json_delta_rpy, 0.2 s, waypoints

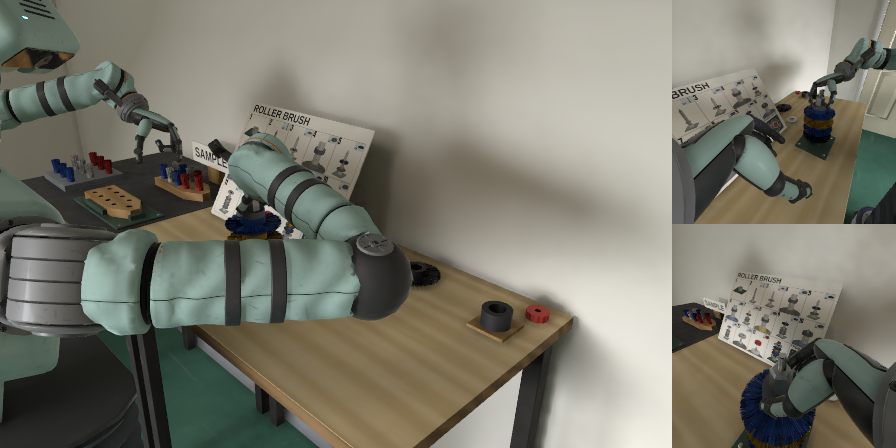R 492 9 171, -11 63 -77, 99 17 0, 26, tips 13 11 104, 13 61 105, 6 38 52. L 443 251 221, -36 -53 -77, -83 55 0, 41, tips 12 -2 104, 12 -76 106, 5 -37 62. Base. Camera -31 -766 537, 63 67 -39, 73 -68 0

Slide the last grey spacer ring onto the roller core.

{"right": {"position": {"x": 0.1, "y": -2.2, "z": 0.7}, "grip": 0.33, "thumb": {"thumb_x": 0.1, "thumb_y": -0.4, "thumb_z": -0.1}, "index": {"index_x": -0.3, "index_y": 0.3, "index_z": 0.0}, "middle": {"middle_x": 0.0, "middle_y": -0.9, "middle_z": -0.1}}, "left": {"position": {"x": 0.5, "y": -0.8, "z": 0.2}, "rotation": {"roll": 0.2, "pitch": 0.1, "yaw": -0.2}, "thumb": {"thumb_x": 0.1, "thumb_y": -0.6, "thumb_z": 0.0}, "index": {"index_x": 0.0, "index_y": -0.1, "index_z": 0.0}, "middle": {"middle_x": 0.0, "middle_y": 0.1, "middle_z": -0.6}}, "base": {"forward": -0.2, "left": -0.7, "turn_left": 0.0}}
